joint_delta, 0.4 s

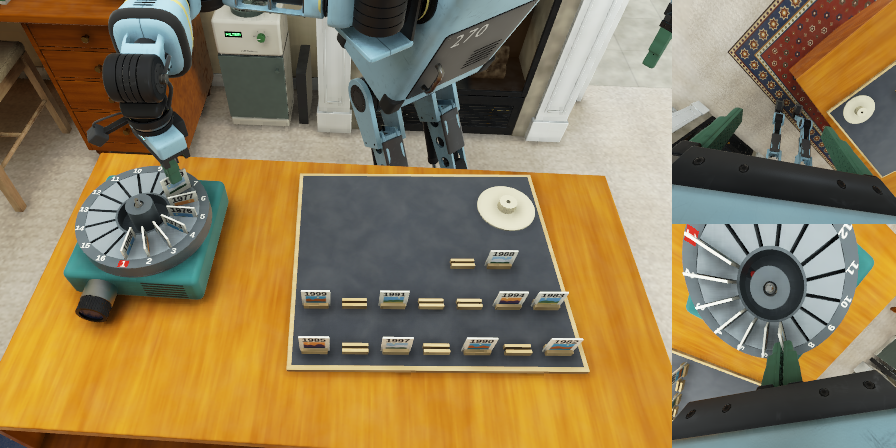R joints 108 137 -85 101 -86 91 -133, 61 -703 151, -1 1 -100, -99 -12 1, 2. L joints 125 37 -75 113 108 -106 80, 407 145 284, 0 0 -100, 0 -100 0, 110. Torso joints 438. Base. Camera 736 -804 818, -50 34 -80, 56 83 0

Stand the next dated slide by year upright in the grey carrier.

R502500490501497492500498 B500500500
